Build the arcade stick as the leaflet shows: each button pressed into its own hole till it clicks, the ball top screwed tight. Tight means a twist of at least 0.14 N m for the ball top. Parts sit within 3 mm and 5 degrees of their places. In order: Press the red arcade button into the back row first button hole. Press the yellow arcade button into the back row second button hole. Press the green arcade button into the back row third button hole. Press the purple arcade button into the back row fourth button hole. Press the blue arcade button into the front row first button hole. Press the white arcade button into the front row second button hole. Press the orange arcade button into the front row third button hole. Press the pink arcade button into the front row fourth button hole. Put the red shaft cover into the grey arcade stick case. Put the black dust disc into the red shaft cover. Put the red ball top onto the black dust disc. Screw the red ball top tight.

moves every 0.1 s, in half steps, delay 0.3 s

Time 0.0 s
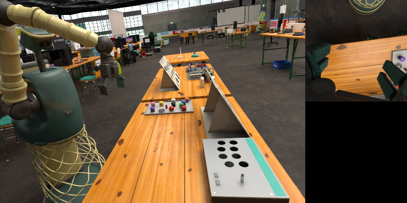C520 R440567488500600501555499583112e331458495

hold
B503500503
B513500511
B525500521
B536501531
R504502501 B546502541
R503500503 B555502547
B561503551
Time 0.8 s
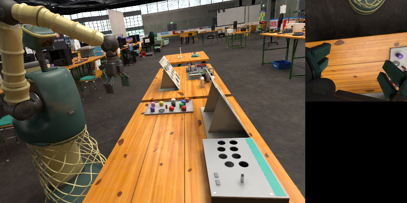C520 R447566490501600501553499585112e337458493

B564503555
R501500503 B565503555
B563503553
B558503549
B550502542
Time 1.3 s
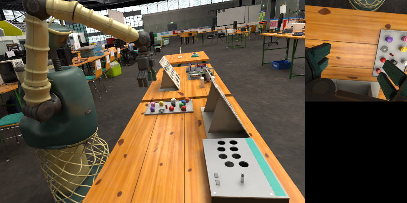C520 R490567504500600501535499594112e377458486

B541502534
B530501525
B518501514
R495498496
hold
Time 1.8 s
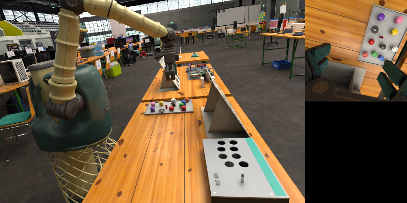C520 R521567523500600501519499598112e416458487

hold
hold
hold
hold
hold
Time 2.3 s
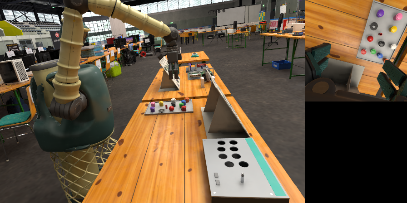C520 R524567524500600501518499598112e421458487

hold
R508496496500496500500 B500500500
R514492488498490499500
R528486477497482497500
R539480468497476497500
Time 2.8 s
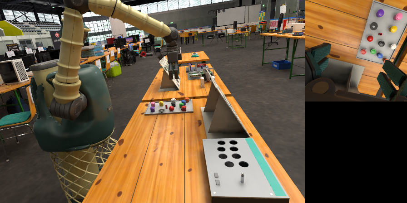C520 R524567524500600501517499598112e421458487

R547474463497470497500
R551474457495466496500
R554472456495466496500
R554470456495466496500
R553472458493466496500
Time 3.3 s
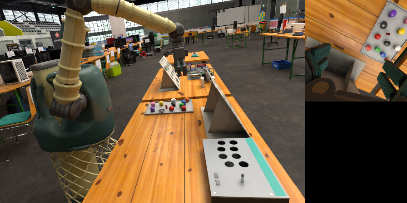C520 R534562516502600498496502600112e426460481

R554472456493466496500
R555472459495466496500
R556472457495466494500
R556474457494466494500
R553474458493466496500e528524463
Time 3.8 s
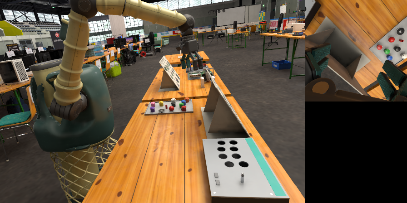C520 R548554504507600495464507593112e433465471

R552478460495466496500
R554484456495466496500
R554486456495464494500
R555488459495466494500
R556488457495466496500
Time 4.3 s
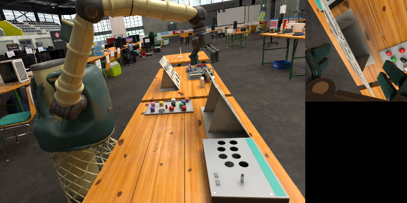C520 R561548493512599493439513578112e441471461

R553488458495466496500
R552488460494466494500
R553486458494466494500
R556486457495466494500
R553488458495466496500
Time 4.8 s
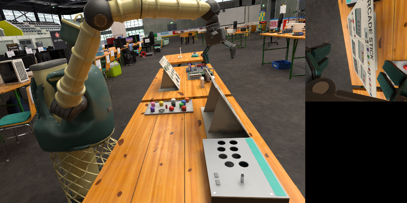C520 R577545480518598494416518551112e450479453

R546490462495470496500
R538490472495476494500
R525494481497484497500
R514496488499492497500
hold
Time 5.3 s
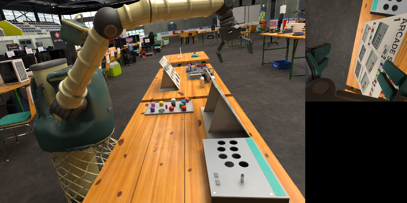C520 R591541468523597496405523522112e458488448

R502498501
hold
hold
R489500509499498502460e494498492
R473500519499498504460e486492491
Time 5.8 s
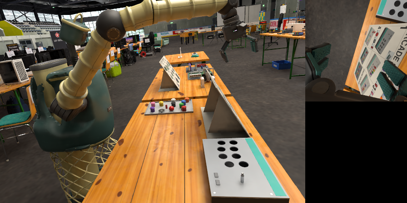C520 R593541466524597496405525517112e461491448

R454502532500500506460
R437506545501502509460
R422506555503500509460
R414508561503500511500
R411508562502500513500
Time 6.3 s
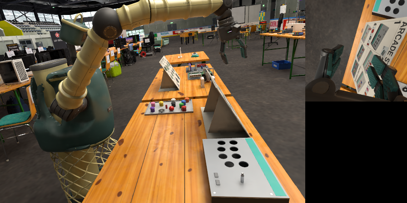C520 R587542471521598496404522516065e458489447

R413508565502500513500
R413508565502500513500e464472501
R411506562502500513500e466476500
R411508562502500513500e468478502
R413510563502500513500
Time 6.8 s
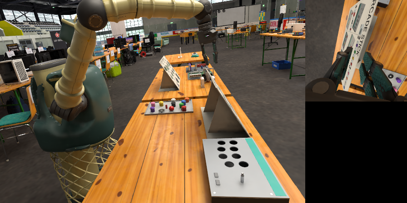C520 R564544488512599498402512517029e446479447

R426522563503500511500
R443538562501500509500
R464564560502500507500
R481580559
R491588556
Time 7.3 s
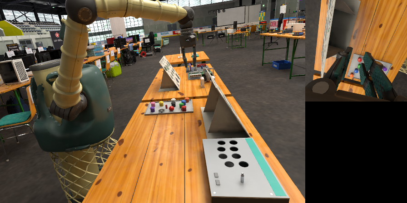C520 R543548505502600499401502517029e437472448

R491590556
R489590555e537516528
R489590555
R491590554
R491590556
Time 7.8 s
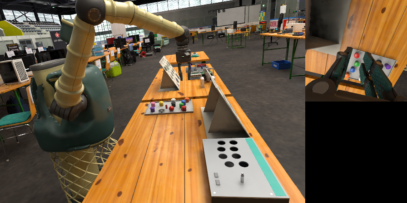C520 R538568519500600500401500517029e443473456

R491590549
R491590541
R495580523
R498568508e531524510
R500548500
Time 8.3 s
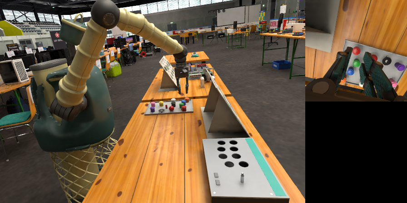C520 R536595535500600499401500517029e453478467

R501528498
R500512500
hold
R500500500
hold
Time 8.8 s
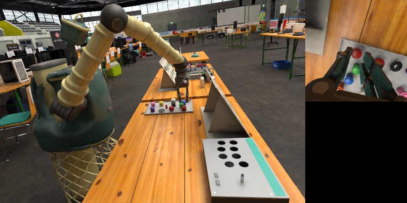C520 R535609536500600500401500517029e460483471

R499502502
R498524499
R499546497
R499544497
R498526499
R498510499
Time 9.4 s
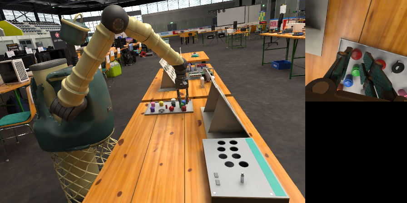C520 R535611537500600500401500517029e461484472

hold
hold
hold
R500498500500500500471
hold
hold
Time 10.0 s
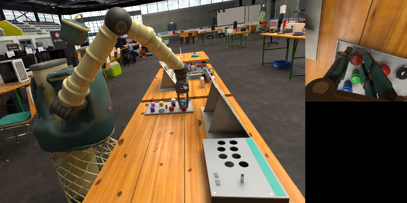C520 R535618536500600500401500517029e464486473

hold
R498500499
R498486493
R496472480
R493468450
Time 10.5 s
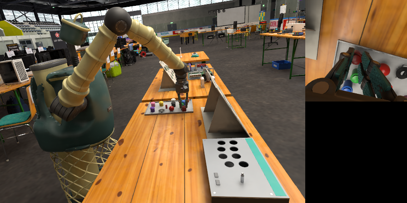C520 R535617536500600500401500517020e464486473

R487474421
R484480403
R483482394e461490417
R484484390
R486486391
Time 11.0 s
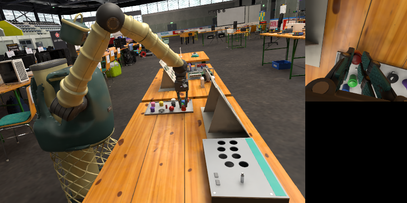C520 R533611523500600500401500517020e458483464

R488486391
R491484390
R493484391e456508425
R494484391e456510425
R497486390e459512430
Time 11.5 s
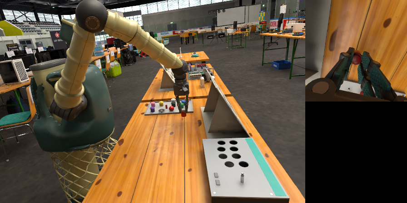C520 R529607497500600501401500517020e446481442

R501484391
R503484390
R503484390
R508486389
R513484391e470524449
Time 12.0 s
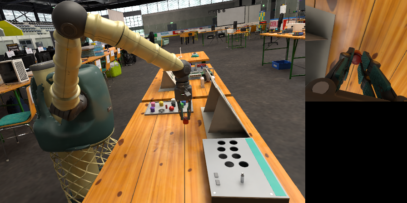C520 R527603464500600501401500517020e434484422

R515486392e476528450
R519488393e480528456
R525490393
R529492394
R536494394
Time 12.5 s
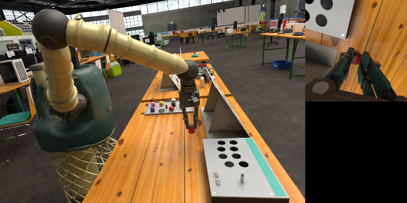C520 R529600437500600501401500517020e424490407

R541496396
R548498400e525538481
R553496406e533540483
R551498418
R549498432
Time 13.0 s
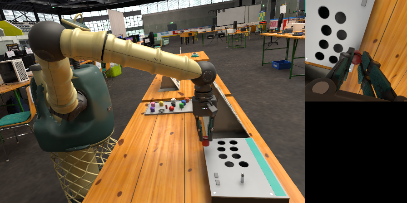C520 R538598405500600501401499517020e424498399

R537506455
R524514476
R511510491
hold
hold
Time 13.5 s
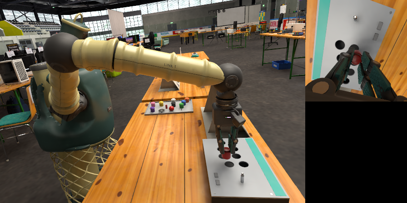C520 R549600386499600500401499517020e433507396

hold
hold
R499500502
hold
R499498504
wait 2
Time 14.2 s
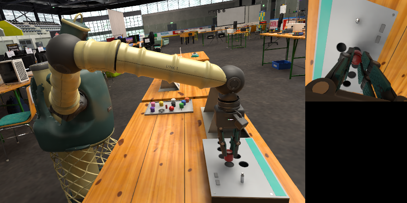C520 R550601385500600500401500517020e434508396

hold
R503512499
R504526495
R503532497
R500528500
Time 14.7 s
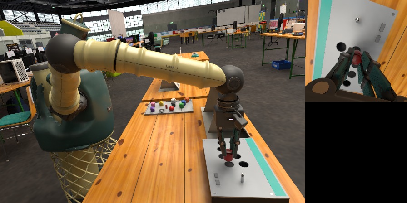C520 R549600385500600500401500517020e434508396

R500526500
R500526500
R500524500
R500520500
R500512500
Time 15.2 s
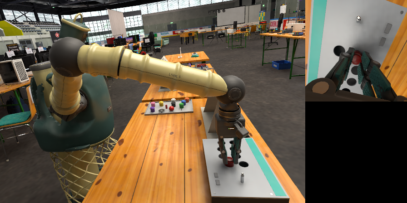C520 R550608385500600500401500517020e436511396

R500510500
R501506503
R501500503
hold
hold
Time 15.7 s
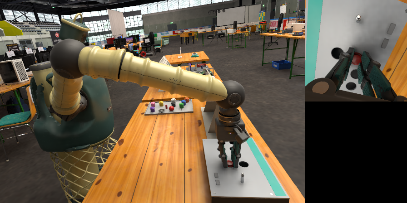C520 R550611384500600500401500517020e437512395

R501500503500500500514
R501500503500500500509
hold
hold
hold
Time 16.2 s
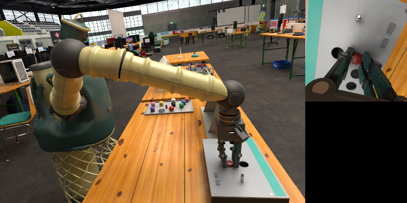C520 R550611384500600500401500517033e437512395

hold
hold
hold
R497486503
R495466509e486490498
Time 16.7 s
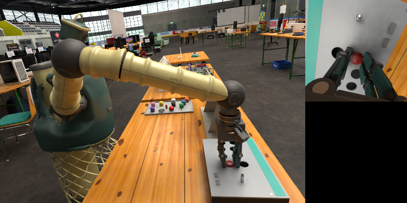C520 R550612384500600500401500517029e437512396

R486460531
R473470561
R461486584
R454494599
R451498602
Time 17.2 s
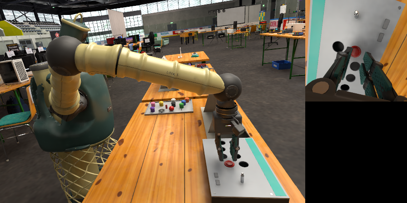C520 R548606389500600500401500517029e435510395

R450500604e476466517
R452500605
R454502605
R458500606
R460500607
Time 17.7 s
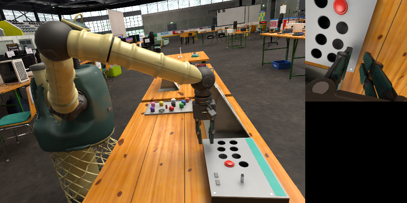C520 R536605415500600499401501517029e427498400

R462500608e502470532
R463502610502498501500
R464500606
R464500608
R465500611
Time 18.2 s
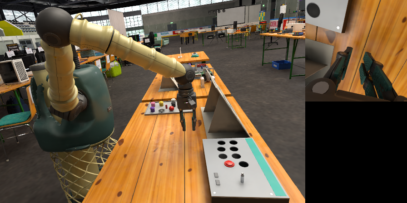C520 R526605444500600499401500517029e426489410

R468502607e519476554
R471502611e521478555
R473500611e523480560
R473500611e524480564
R473500611e523480568
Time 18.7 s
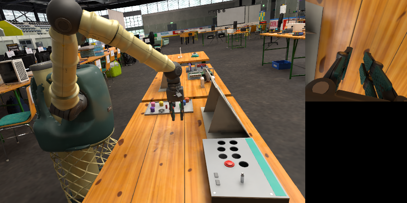C520 R517605474500600499401500516029e429480424

R474500609e522482570
R473500611e521484572
R475500612e523488572
R480500611
R482502612
